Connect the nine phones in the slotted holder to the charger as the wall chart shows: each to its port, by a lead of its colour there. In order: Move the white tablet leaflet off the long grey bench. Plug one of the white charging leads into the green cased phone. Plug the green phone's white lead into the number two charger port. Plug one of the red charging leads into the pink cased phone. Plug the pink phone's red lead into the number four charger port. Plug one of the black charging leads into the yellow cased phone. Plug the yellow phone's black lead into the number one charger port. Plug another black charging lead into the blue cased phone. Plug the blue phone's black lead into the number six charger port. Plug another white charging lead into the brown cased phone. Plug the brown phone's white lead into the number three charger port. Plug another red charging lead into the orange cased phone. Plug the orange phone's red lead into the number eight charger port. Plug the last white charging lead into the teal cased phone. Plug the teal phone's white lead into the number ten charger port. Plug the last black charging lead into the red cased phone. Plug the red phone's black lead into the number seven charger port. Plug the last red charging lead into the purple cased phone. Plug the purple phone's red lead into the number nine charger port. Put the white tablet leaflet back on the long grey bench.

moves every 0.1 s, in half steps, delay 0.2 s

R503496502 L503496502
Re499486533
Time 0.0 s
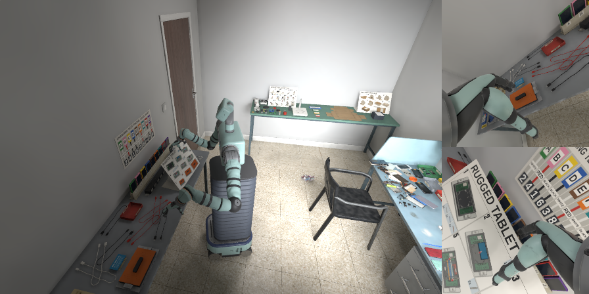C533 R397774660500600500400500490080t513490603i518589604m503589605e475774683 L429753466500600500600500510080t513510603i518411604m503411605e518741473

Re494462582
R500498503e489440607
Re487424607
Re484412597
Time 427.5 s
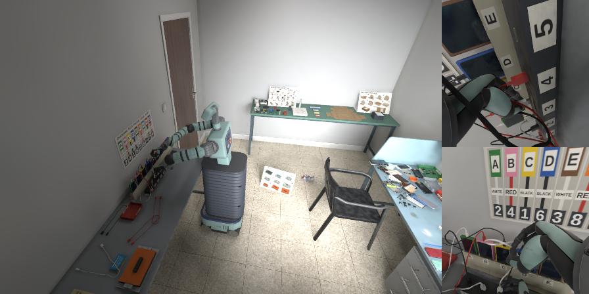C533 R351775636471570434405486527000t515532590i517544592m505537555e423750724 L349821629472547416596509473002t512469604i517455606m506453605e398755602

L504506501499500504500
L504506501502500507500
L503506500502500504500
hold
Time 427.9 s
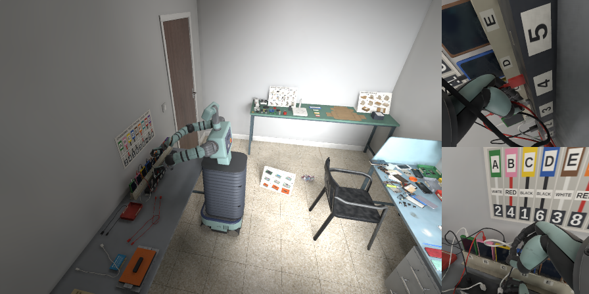C533 R352775636471569434405486527000t515532590i517544592m505537555e423750724 L349822629471547417596512473002t511469604i517455606m506453605e399756603

hold
hold
L506498499
L506490499
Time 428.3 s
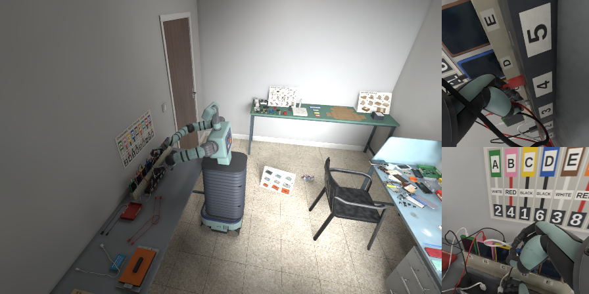C533 R351775636471570434405486527000t515532590i517544592m505537555e423750724 L349822629470546417595513473001t510468603i517455606m506452606e399757603

L503488500
L502486501
hold
hold
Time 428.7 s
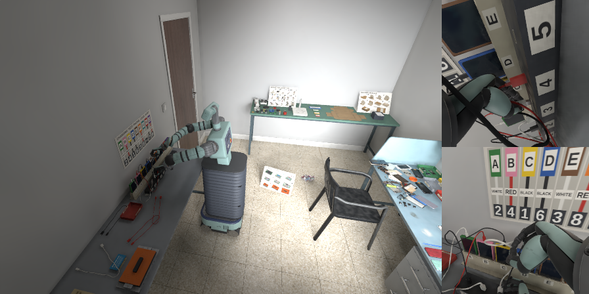C533 R351775636471570434405486527000t515532590i517544592m505537555e423750724 L349820629471547417596512473002t511468604i517455606m506452606e399756602

hold
hold
L506500502501500511500e499506507
L507502501503500518500
L506500502503500512500
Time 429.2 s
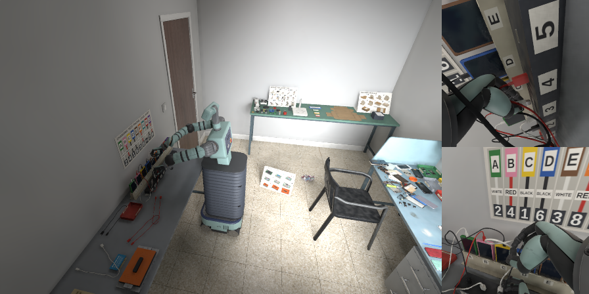C533 R351775636471570434405486527000t515532590i517544592m505537555e423751724 L349820629470547417595514473002t511468604i517455606m506452606e399756602

L504498501501500506500
L503500500
L502504501
L503506502502500504500
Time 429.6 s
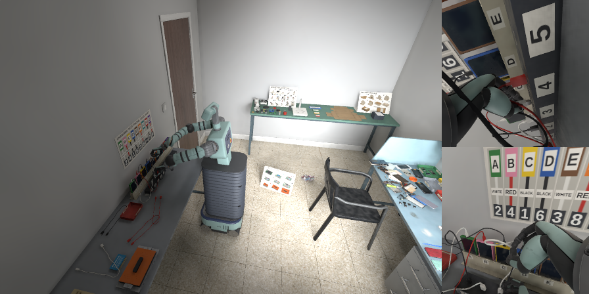C533 R351775636471570434405486527000t515532590i517544592m505537555e423751724 L349821629466545418594522474002t511468604i517455606m506452606e399758602

L504506501502500507500
hold
hold
L503498500500500500500
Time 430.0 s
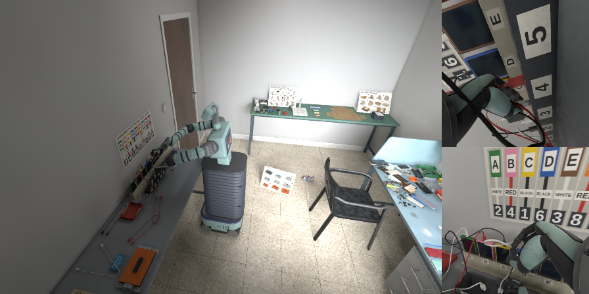C533 R352775636471569434405486527000t515532590i517544592m505537555e423751724 L349822629465545418593525474001t509468603i517456606m506452606e399759603

L504492501
L503490502
L502488501
L504490501
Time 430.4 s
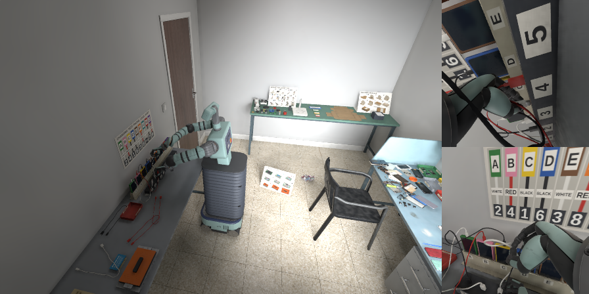C533 R351775636471570434405486527000t515532590i517544592m505537555e423751724 L349821629465545418593525474002t510468603i517456606m506452606e399759602

L504492501
hold
hold
L498500499
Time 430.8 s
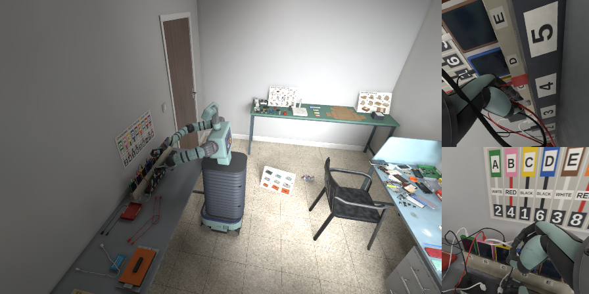C533 R351775636471570434405486527000t515532590i517544592m505537555e423751724 L349820629465545418593525474002t510468603i517456606m506452606e399758602

L495502496500498503500
hold
hold
L504500501
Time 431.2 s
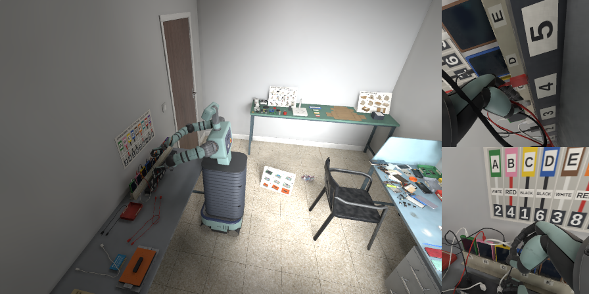C533 R351775636471570434405486527000t515532590i517544592m505537555e423751724 L348821628465545418593526475002t510468603i517456606m506452606e399759602

L503504500
L502506501500500503500
L504506501501500506500
L503504500501500506500
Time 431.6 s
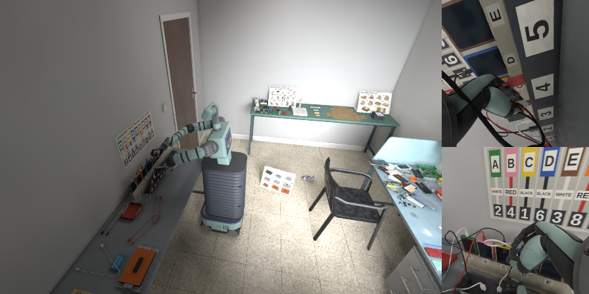C533 R351775636471570434405486527000t515532590i517544592m505537555e423751724 L348822628465545418593527475001t509468603i517456606m506452606e399760602

hold
hold
L504500498
hold
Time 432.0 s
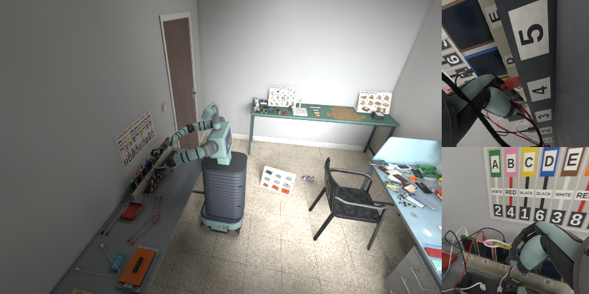C533 R351775636471570434405486527000t515532590i517544592m505537555e423751724 L348823628463544418592530475001t508467603i517456605m506451606e400761603

L503494500
L503488500
L503484500e498488503
L504486501
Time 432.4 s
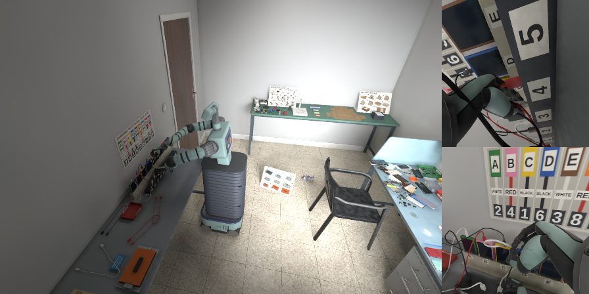C533 R351775636471570434405486527000t515532590i517544592m505537555e423751724 L348822628463544418592529475001t508468603i517456605m506451606e400761602

L503490502
hold
hold
hold
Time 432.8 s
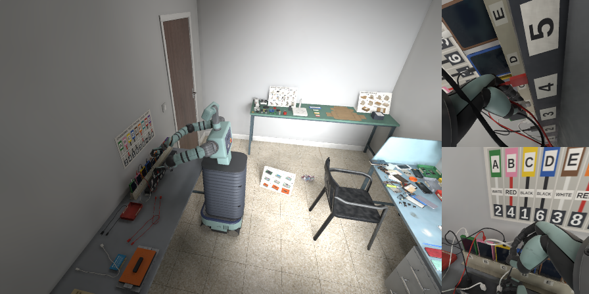C533 R352775636471570434405486527000t515532590i517544592m505537555e423750724 L348820628463544418592529475001t508468603i517456605m506451606e399759602

hold
L500498503498492496500
L498502503498486493500
L500504503498490496500
L502504501
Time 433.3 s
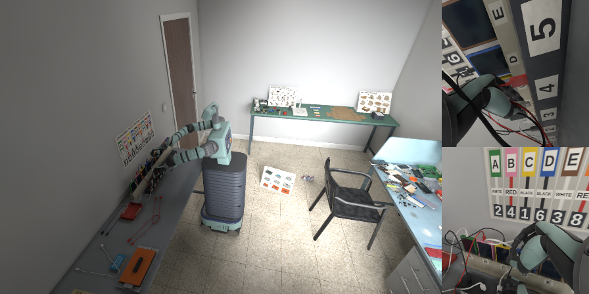C533 R351775636471570434405486527000t515532590i517544592m505537555e423750724 L348821628466544417593528477001t508468603i517456605m506451606e399760603

L503504500502500504500
L504504501502500507500
L504504501
hold
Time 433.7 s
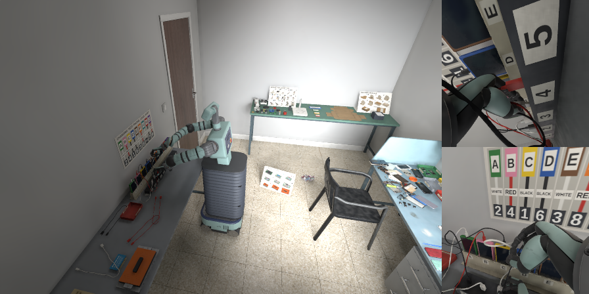C533 R351775636471570434405486527000t515532590i517544592m505537555e423750724 L348822628470544415594528481001t507467603i517457605m506451606e400762605

hold
R502484501 L502486497
R502470501 L503466500
R503454502 L502448504499500492500
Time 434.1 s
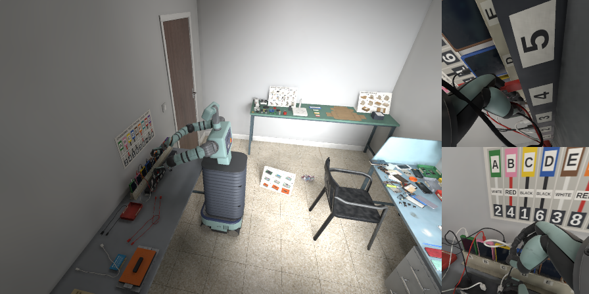C533 R351775636471570434405486527000t515532590i517544592m505537555e423750724 L348822629469544416594529481001t507467603i517457605m506451606e400762605

R504442508e495464506 L503438510498502480500e489448491
R504432524 L505432529496502473500e487444507
R506428538 L506434553496502469500e488454528
R505432552 L508442580497502472500
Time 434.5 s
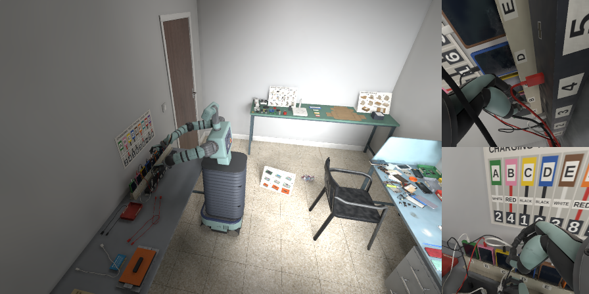C533 R351765637471570434405486527000t515532590i517544592m505537555e422743726 L348812630473546415596519480001t507467603i517457605m506451606e398752603

R501438557 L508446593496500479500
R489430540 L499434578499500489500
R478420518 L489420555
R479432504 L488430531
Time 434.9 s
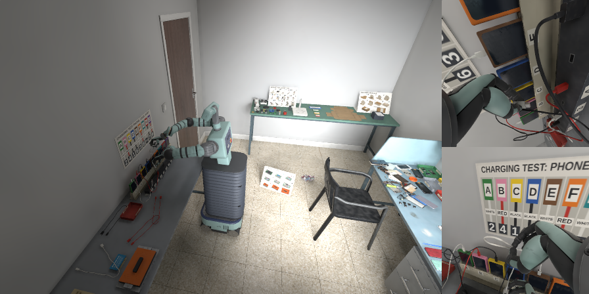C533 R351752647471569434405486527000t515532590i517544592m505537555e422738734 L349801645480548414598502479001t507467603i517457605m506451606e396747612

R486452499 L492450517
R494476498 L497472508
R499490502
hold
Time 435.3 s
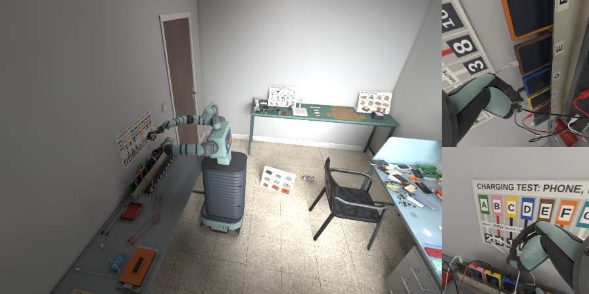C533 R347738649472570434405486526000t515532590i517544592m505537555e423729731 L346786653481549415598500478000t506467603i517457605m506451606e396740618

R503498502
Lt509474488i499518491m498513494
Lt504489496i499508497m499505498
Lt500501500i500499500m501500500
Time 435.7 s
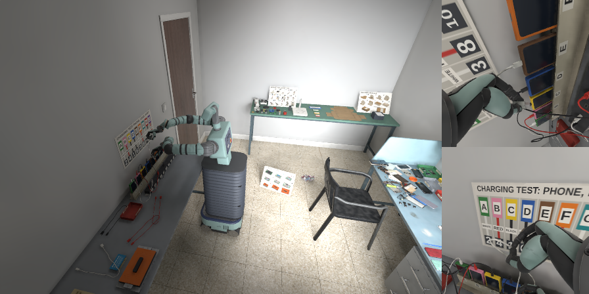C533 R346738649471570434405486527000t515532590i517544592m505537555e423730731 L346786654481548415598500478000t506467603i517457605m506451606e396740618

Lm501499500
Lt501501500i500499500m501498500
Lt501501500i500498500m500498500
Lt501504500i500495500m500496500
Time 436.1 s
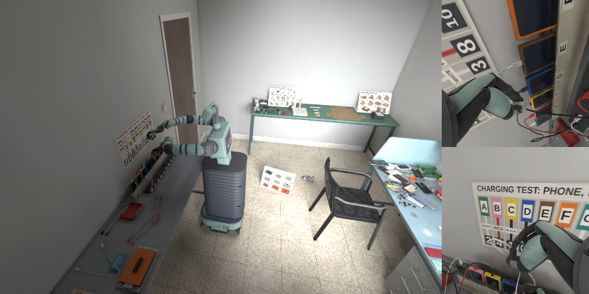C533 R346738649471570434405486527000t515532590i517544592m505537555e423730731 L346786654481548415598500478005t506470603i517455606m507449607e396740618

L504496501t504511500i500485499m499491499
Lt505511501m498492499
Lt505507501i500491500m498495499
Lm498499500
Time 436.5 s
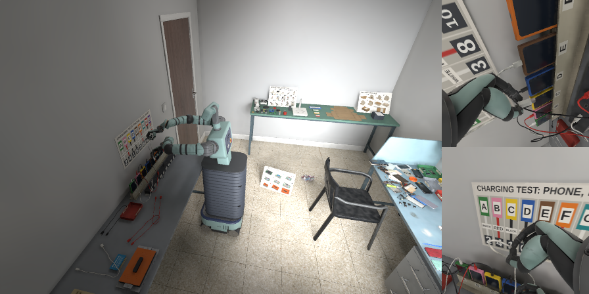C533 R346738649471570434405486527000t515532590i517544592m505537555e423730731 L346786654481548415598500478019t508476603i517446605m506443606e396740618

Lm499500500
hold
hold
hold
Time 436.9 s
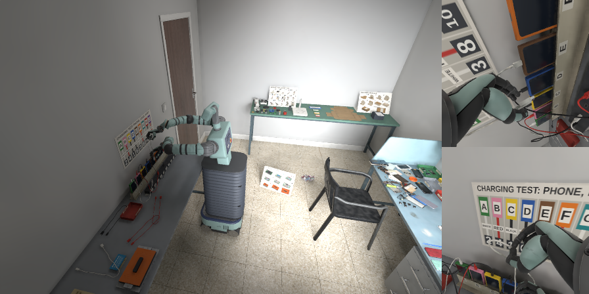C533 R346738649471570434405486527000t515532590i517544592m505537555e423730731 L346786654481548415598500478028t512481604i517440605m504440606e396740618

hold
L503496502
L506490512
L509482527
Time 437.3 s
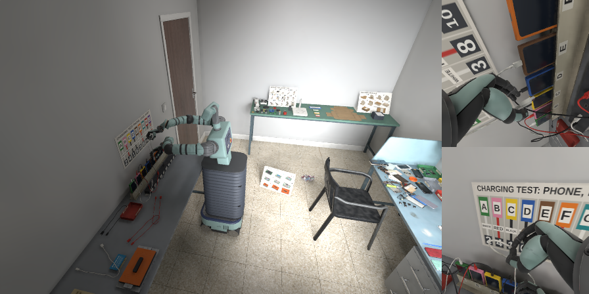C533 R346738649471570434405486527000t515532590i517544592m505537555e423730731 L346786654481548415598500478028t512481604i517440605m504440606e396740618

L509470533
L511460532
L509454520
L505454509
